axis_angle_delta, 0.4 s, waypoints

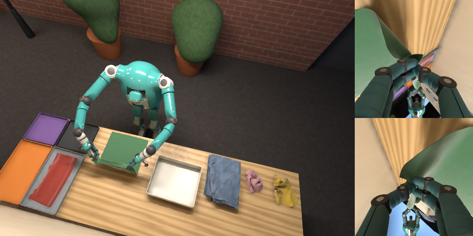R 704 -141 987, 48 62 -62, -75 -7 -66, 0, tips 0 -5 145, 12 6 145, -12 3 146. L 705 132 987, 48 -62 -62, 75 -8 66, 0, tips 0 5 144, 12 -1 145, -12 -3 147. Base. Camera 1027 499 2483, -48 -6 -87, -23 97 5

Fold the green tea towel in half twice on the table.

right position: -5.1 0.0 -0.3; rotation: -0.61 -0.62 0.49 4.4; thumb: 0.0 2.4 -1.5; index: 0.0 -1.9 -0.9; middle: 0.0 -1.9 -1.1
left position: -5.1 0.0 -0.6; rotation: 0.60 -0.64 -0.49 4.4; thumb: 0.0 -2.4 -1.5; index: 0.0 1.7 -1.0; middle: 0.0 2.1 -1.2
